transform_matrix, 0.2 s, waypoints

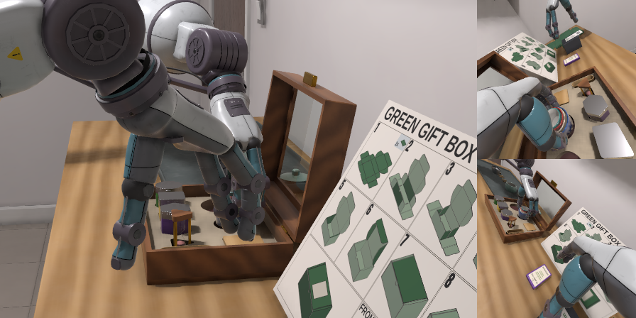R 647 -565 164, 0 0 -100, 85 53 0, 119, tips 21 -14 152, 30 130 154, 6 130 155. L 766 -170 73, 0 -3 -100, -26 96 -3, 59, tips 22 -16 153, 30 -96 155, 6 -95 154. Base. Camera 582 -1235 423, 17 95 -26, 98 -17 1
right matrix: -0.529 0.849 -0.004 0.647 0.849 0.529 -0.002 -0.565 0.001 -0.004 -1.000 0.164; gripper: 0.119; thumb: 0.021 -0.014 0.152; index: 0.030 0.130 0.154; middle: 0.006 0.130 0.155
left matrix: -0.965 -0.263 0.002 0.766 -0.263 0.965 -0.026 -0.170 0.005 -0.026 -1.000 0.073; gripper: 0.059; thumb: 0.022 -0.016 0.153; index: 0.030 -0.096 0.155; middle: 0.006 -0.095 0.154
base: 0.000 0.000 0.000

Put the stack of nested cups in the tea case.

right matrix: -0.529 0.849 -0.003 0.647 0.849 0.529 -0.002 -0.565 0.000 -0.004 -1.000 0.165; thumb: 0.021 -0.013 0.152
left matrix: -0.965 -0.263 0.003 0.765 -0.263 0.965 -0.026 -0.169 0.004 -0.026 -1.000 0.068; gripper: 0.045; thumb: 0.022 -0.031 0.152; index: 0.030 -0.086 0.154; middle: 0.006 -0.090 0.153
